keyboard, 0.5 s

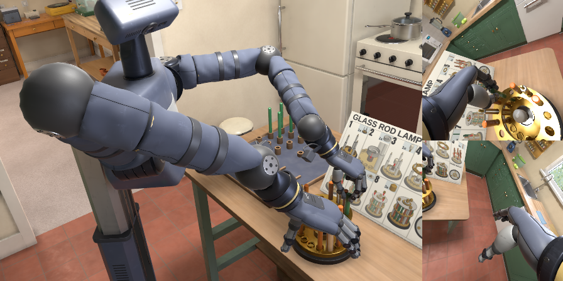R 140 551 541, 0 100 0, 100 0 -3, 96, tips 15 -12 123, 21 106 124, 4 106 125, -13 107 122, -28 104 102. L 306 712 873, 3 100 -2, -89 3 45, 5, tips 16 -36 123, 23 -55 125, 7 -56 125, -10 -43 56, -22 -42 51. Base. Camera 892, -5 49 87, 99 11 0

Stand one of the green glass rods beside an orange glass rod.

L> r6 w1 x5
